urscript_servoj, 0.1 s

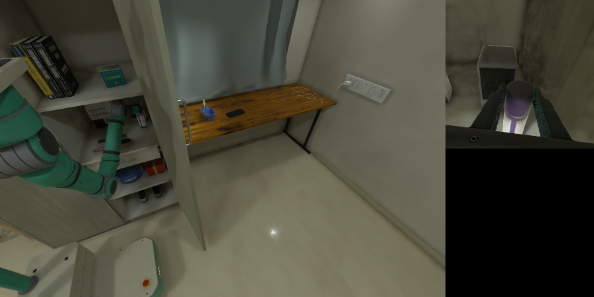R joints -93 19 26 112 0 -66 -9, 287 703 156, 27 86 -44, 95 -30 0, 46. Camera 399 -493 751, 29 68 -68, 92 -40 0
servoj([-1.6319, 0.3400, 0.4570, 1.9556, -0.0031, -1.1487, -0.1647])
rq_move(163)

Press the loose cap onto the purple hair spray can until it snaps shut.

servoj([-1.6319, 0.3349, 0.4564, 1.9521, -0.0014, -1.1394, -0.1628])
rq_move(189)
